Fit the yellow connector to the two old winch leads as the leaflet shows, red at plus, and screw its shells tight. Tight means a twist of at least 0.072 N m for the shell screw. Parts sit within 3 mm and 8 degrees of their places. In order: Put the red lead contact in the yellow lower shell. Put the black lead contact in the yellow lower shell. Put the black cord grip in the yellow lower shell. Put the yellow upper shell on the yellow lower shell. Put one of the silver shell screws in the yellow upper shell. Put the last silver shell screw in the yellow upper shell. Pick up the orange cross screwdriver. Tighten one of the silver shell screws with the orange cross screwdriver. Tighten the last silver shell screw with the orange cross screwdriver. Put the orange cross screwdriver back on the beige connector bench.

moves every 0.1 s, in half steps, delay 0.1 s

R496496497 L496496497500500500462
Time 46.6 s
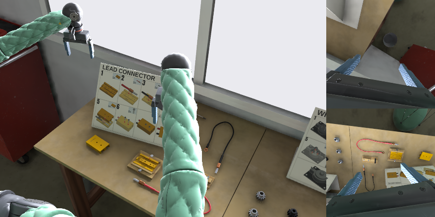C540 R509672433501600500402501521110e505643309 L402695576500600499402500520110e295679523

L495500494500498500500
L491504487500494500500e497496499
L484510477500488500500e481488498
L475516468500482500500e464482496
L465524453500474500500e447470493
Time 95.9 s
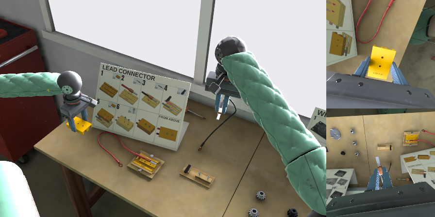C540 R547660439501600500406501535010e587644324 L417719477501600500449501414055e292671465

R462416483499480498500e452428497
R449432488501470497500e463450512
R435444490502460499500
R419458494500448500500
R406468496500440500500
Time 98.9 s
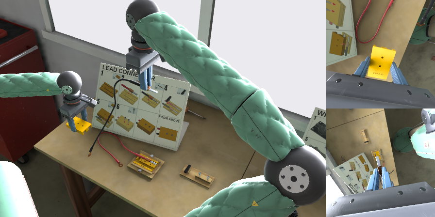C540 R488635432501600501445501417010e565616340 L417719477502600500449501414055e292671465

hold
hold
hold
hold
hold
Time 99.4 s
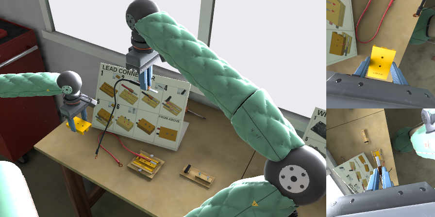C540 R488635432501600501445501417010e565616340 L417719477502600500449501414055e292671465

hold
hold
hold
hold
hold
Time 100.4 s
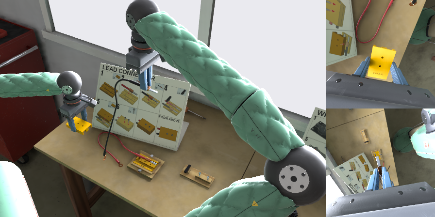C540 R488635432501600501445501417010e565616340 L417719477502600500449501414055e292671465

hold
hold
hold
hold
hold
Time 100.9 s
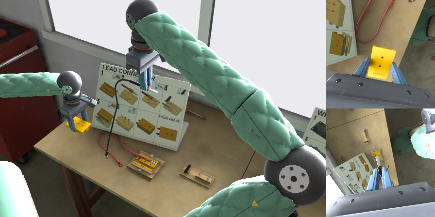C540 R488635432501600501445501417010e565616340 L417719477502600500449501414055e292671465

hold
hold
hold
hold
hold
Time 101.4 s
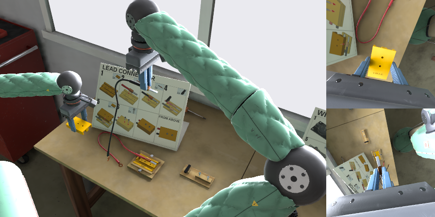C540 R488635432501600501445501417010e565616340 L417719477502600500449501414055e292671465

hold
hold
hold
hold
hold
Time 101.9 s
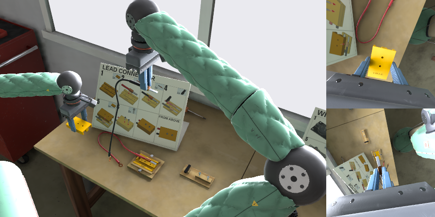C540 R488635432501600501445501417010e565616340 L417719477502600500449501414055e292671465

hold
hold
hold
hold
hold
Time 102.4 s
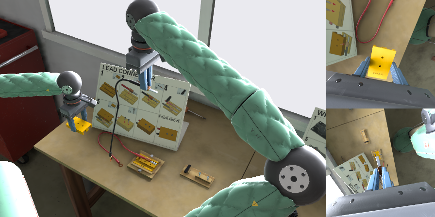C540 R488635432501600501445501417010e565616340 L417719477502600500449501414055e292671465

hold
hold
hold
hold
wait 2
R498500496501498502500
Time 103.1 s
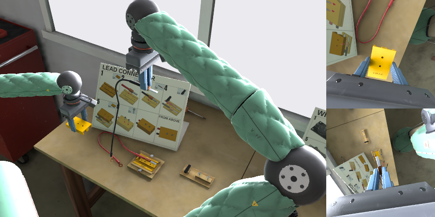C540 R488635432501600501445501417010e565616340 L417719477502600500449501414055e292671465

R497506495e507510514
R498518496e511512517
R498528501e509512518
R496538504
R494544505
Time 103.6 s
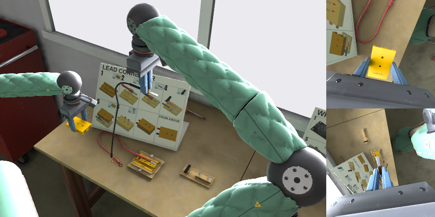C540 R488638432500600501445501416010e567618341 L417719477502600500449501414055e292671465

R494556510
R493568513
R492576515
R491574513500498500500e513522531
R495574512e513526531
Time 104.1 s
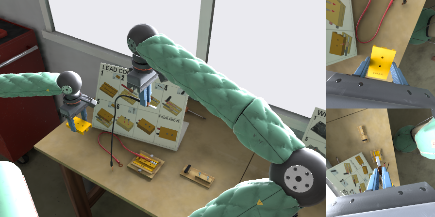C540 R487655435500600501445501416010e570622343 L417719477502600500449501414055e292671465

R497572513e513524529
R497572513
R497572513
R496576511
R497576508501498502500
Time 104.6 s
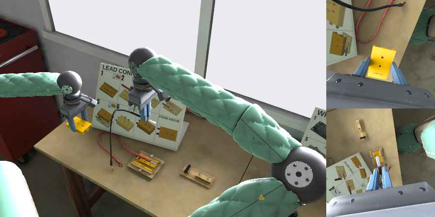C540 R487675439500600501446501416010e573627348 L417719477502600500449501414055e292671465

R497580508e512528532
R496580511e510526538
R493578513e505522540
R491576513e501518542
R491576513e499518543
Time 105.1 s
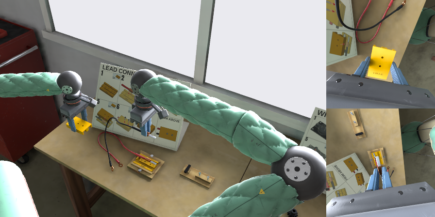C540 R486695442500600501447500415010e576633354 L417719477502600500449501414055e292671465

R491572513502498499500e499518543
R493570513
R492562511
R495556507
R497550504
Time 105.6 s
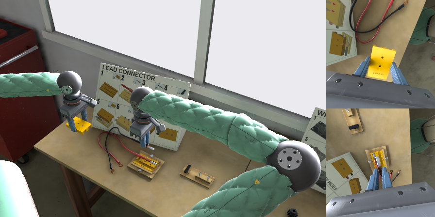C540 R485713446500600501447501415010e576636362 L417719477502600500449501414055e292671465

R499538503
R497528504
R496518500
R496514497
R498514496
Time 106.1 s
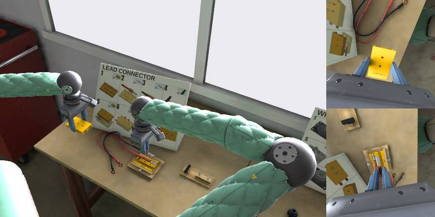C540 R484725447500600501447501415010e576638366 L417719477502600500449501414055e292671465

R498516496e501516520
R497518499
R497520499
R499522498
R498522496
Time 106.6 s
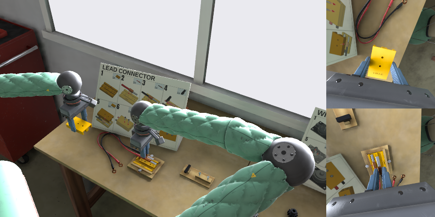C540 R484730447500600501447501415010e577640368 L417719477502600500449501414055e292671465

R497522499
R497520499
R497520499
R498518496
R498512496
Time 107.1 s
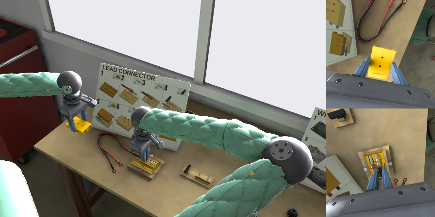C540 R484736447500600501447501415010e577642370 L417719477502600500449501414055e292671465

R499506498
hold
hold
hold
R496498497
R496498496500498500500
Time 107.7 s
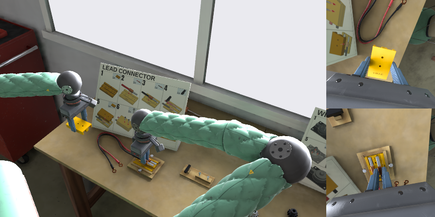C540 R484739447500600501447501415010e577642371 L417719477502600500449501414055e292671465

R494500496
R494502496
R495506498
R496506497
R499508498
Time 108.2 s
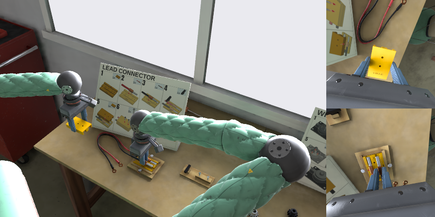C540 R483740447500600501448501415010e576642372 L417719477502600500449501414055e292671465

R499508498
R499510498
R497510499
R499508498
R499504498
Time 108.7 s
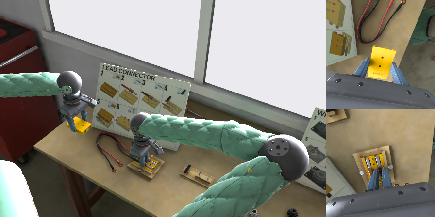C540 R483743447500600501448501415010e576643373 L417719477502600500449501414055e292671465

R499504498
hold
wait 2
R497500499500500500515
R497498499500500500510e500510513
R497496499
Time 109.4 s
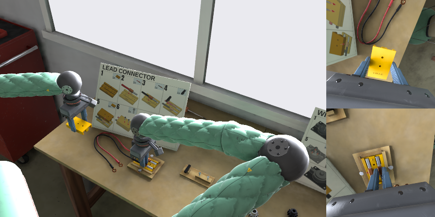C540 R483743447500600502448501415010e576643373 L417719477502600500449501414055e292671465

R497494499
R497484499
R499470498
R505452497500506500500
R513444495500514500500
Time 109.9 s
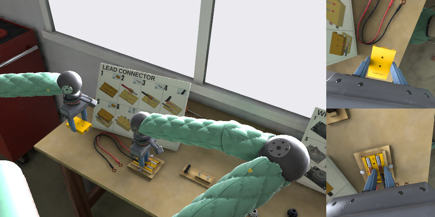C540 R483742447500600501448501415020e577643372 L417719477502600500449501414055e292671465

R526458494500528500500
R539476494500542500500e514506470
R556488492500558500500e521512462
R572488491500572500500e523512453
R584484489500588500500e523508444
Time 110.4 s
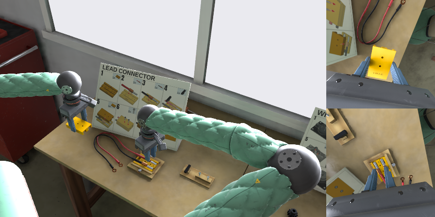C540 R491732446500600501425501434020e580642361 L417719477502600500449501414055e292671465

R590480488498600501500e522510437
R592480487497600499500e520512438
R592484487499598498500e518514442
R581486488499586498500e516512452
R566488489499568498500
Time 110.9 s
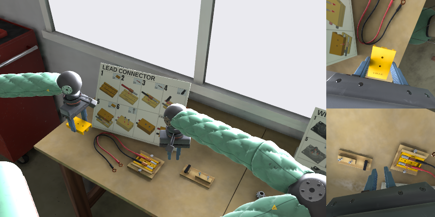C540 R511729445500600500400500503020e587646342 L417719477502600500449501414055e292671465

R550494493499552498500
R538502495499538498500
R521516496499524498500
R507526496500510500500
R501526497500504500500
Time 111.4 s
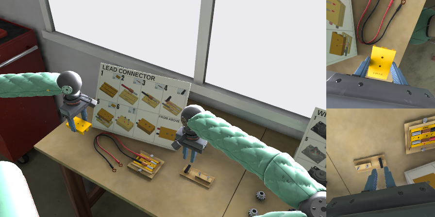C540 R527729444500600499415501553020e589648334 L417719477502600500449501414055e292671465

R499516498
R496506500
R496500500
hold
hold
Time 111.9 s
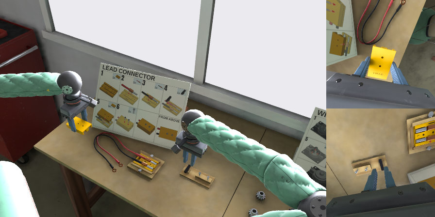C540 R527734444500600499416500555020e590649335 L417719477501600500449501414055e292671465

R497502499502498499504
R497510499
R495518498499498498500
R495520498499498498500
R494520501
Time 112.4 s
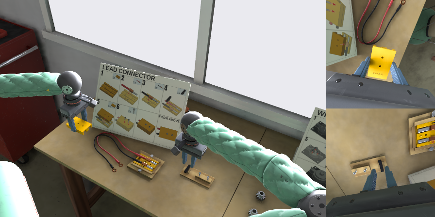C540 R527736445501600500416501554024e589649336 L417719477501600500449501414055e292671465

R496518500502498499500
R495516498
R496514497
R496512500
R496512500
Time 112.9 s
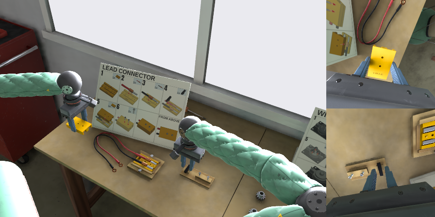C540 R526742445501600500415501552024e589650339 L417719477502600500449501414055e292671465

R497508499
Re503508514
R498498496
R498498496
hold
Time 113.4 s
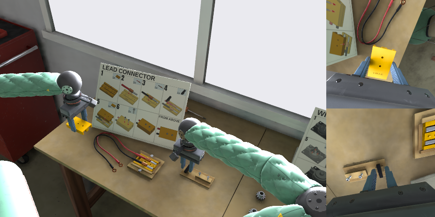C540 R526744445501600500415501552024e590651339 L417719477502600500449501414055e292671465

hold
R501498497
R504498496
hold
hold
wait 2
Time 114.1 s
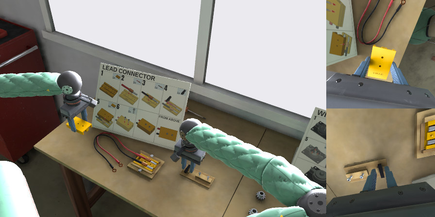C540 R527744444501600500415501552024e591652339 L417719477501600500449501414055e292671465

R497496499500500500476
R497496499498500501500
hold
R497494499
R499484498
R496470497
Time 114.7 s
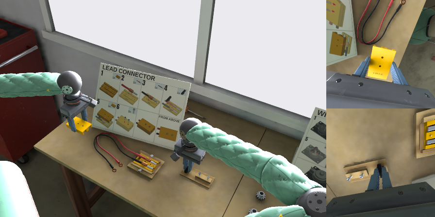C540 R526744445501600499415501552009e590651339 L417719477501600500449501414055e292671465

R490456498
R480450501
R462462505
R446478509
R427490515
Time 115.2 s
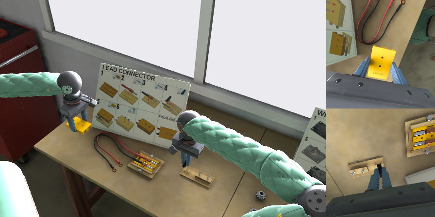C540 R523735445501600499415501552009e588647339 L417719477501600500449501414055e292671465

R412492520e456456578
R395490524e447452590
R386488524e436450595
R388486523e438458594
R396488521501498502500e460492590
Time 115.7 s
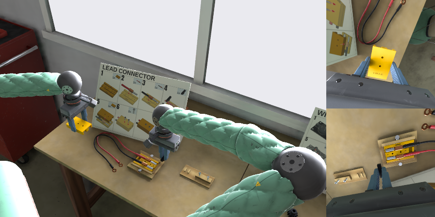C540 R503733450502600499415502552009e576633357 L417719477501600500449501414055e292671465

R412490517e479516582
R431496514e490532574
R449498510e489524559
R463500507e486512543
R479502504
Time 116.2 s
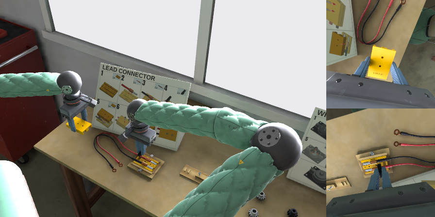C540 R480732455501600499414502552009e569634374 L417719477502600500449501414055e292671465

R491504500
R498510501
R501514502
R503516501
R502514499
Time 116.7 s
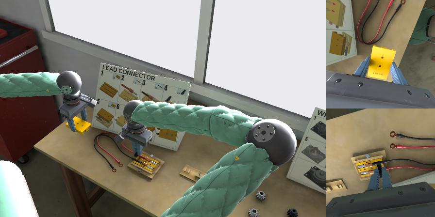C540 R476734457501600499414501552009e568634377 L417719477502600500449501414055e292671465

R501510497
R499506498
hold
hold
hold
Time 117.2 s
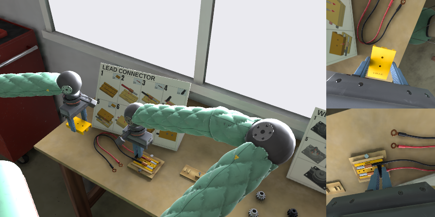C540 R477737457501600499414501552009e568635378 L417719477502600500449501414055e292671465

hold
hold
R501498497
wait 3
R499498498
R498500501502502499500
R500504500502504499500
R500506500500504500500
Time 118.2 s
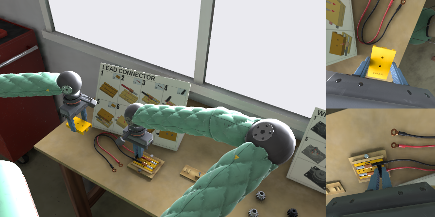C540 R477738457501600499415501552009e568635378 L417719477502600500449501414055e292671465

R499508498
R499510498
R499510498
R499508498
R499498498
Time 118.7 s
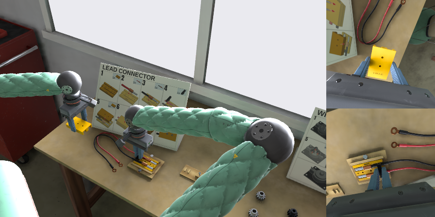C540 R477740457501600499416501554009e567635379 L417719477502600500449501414055e292671465

hold
hold
hold
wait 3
R501498497
R503500496
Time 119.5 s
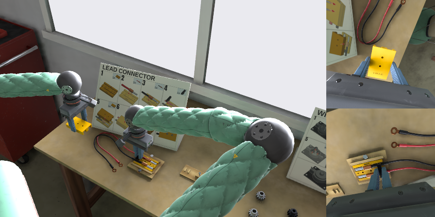C540 R477740457501600499416501554009e567635379 L417719477502600500449501414055e292671465

hold
R501498497
R499498498
R499500498
R497502499
R497502499
